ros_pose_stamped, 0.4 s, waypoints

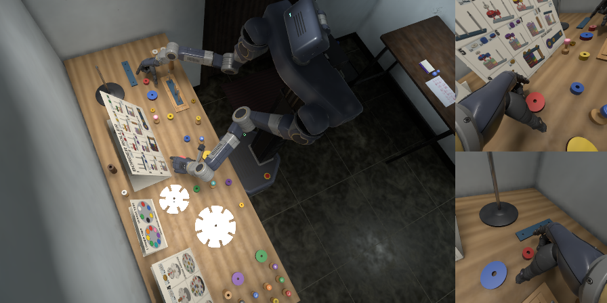R 495 -509 55, 34 26 -91, 61 -80 0, 72, tips 15 -12 123, 16 106 124, 6 43 75, -10 40 66, -21 39 60. L 504 5 51, -23 -35 -91, -84 54 0, 72, tips 15 12 123, 15 -106 124, 6 -44 75, -10 -40 66, -21 -39 59. Base. Camera 656 430 1393, -26 -26 -93, -89 44 13
right_pose: {position: {x: 0.4952, y: -0.5094, z: 0.0545}, orientation: {x: -0.925, y: -0.312, z: -0.205, w: 0.070}}
right_gripper: {position: 0.0717}
right_thumb: {thumb_x: 0.0151, thumb_y: -0.0123, thumb_z: 0.1230}
right_index: {index_x: 0.0155, index_y: 0.1055, index_z: 0.1238}
right_middle: {middle_x: 0.0058, middle_y: 0.0435, middle_z: 0.0747}
right_ring: {ring_x: -0.0099, ring_y: 0.0400, ring_z: 0.0663}
right_little: {little_x: -0.0211, little_y: 0.0390, little_z: 0.0599}
left_pose: {position: {x: 0.5042, y: 0.0048, z: 0.0506}, orientation: {x: 0.468, y: -0.857, z: 0.104, w: 0.189}}
left_gripper: {position: 0.0718}
left_thumb: {thumb_x: 0.0151, thumb_y: 0.0123, thumb_z: 0.1230}
left_index: {index_x: 0.0155, index_y: -0.1055, index_z: 0.1238}
left_middle: {middle_x: 0.0057, middle_y: -0.0435, middle_z: 0.0747}
left_ring: {ring_x: -0.0100, ring_y: -0.0402, ring_z: 0.0662}
left_little: {little_x: -0.0210, little_y: -0.0387, little_z: 0.0592}
base: {forward: 0.0000, left: 0.0000, turn_left: 0.000}

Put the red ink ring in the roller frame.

right_pose: {position: {x: 0.4953, y: -0.5094, z: 0.0545}, orientation: {x: -0.925, y: -0.312, z: -0.205, w: 0.070}}
right_gripper: {position: 0.0718}
right_thumb: {thumb_x: 0.0149, thumb_y: -0.0119, thumb_z: 0.1231}
right_index: {index_x: 0.0157, index_y: 0.1056, index_z: 0.1242}
right_middle: {middle_x: 0.0058, middle_y: 0.0435, middle_z: 0.0746}
right_ring: {ring_x: -0.0100, ring_y: 0.0403, ring_z: 0.0662}
right_little: {little_x: -0.0214, little_y: 0.0392, little_z: 0.0601}
left_pose: {position: {x: 0.5043, y: 0.0047, z: 0.0507}, orientation: {x: 0.469, y: -0.857, z: 0.103, w: 0.189}}
left_gripper: {position: 0.0528}
left_thumb: {thumb_x: 0.0152, thumb_y: -0.0010, thumb_z: 0.1244}
left_index: {index_x: 0.0155, index_y: -0.0914, index_z: 0.1254}
left_middle: {middle_x: 0.0057, middle_y: -0.0435, middle_z: 0.0746}
left_ring: {ring_x: -0.0101, ring_y: -0.0404, ring_z: 0.0660}
left_little: {little_x: -0.0207, little_y: -0.0387, little_z: 0.0592}
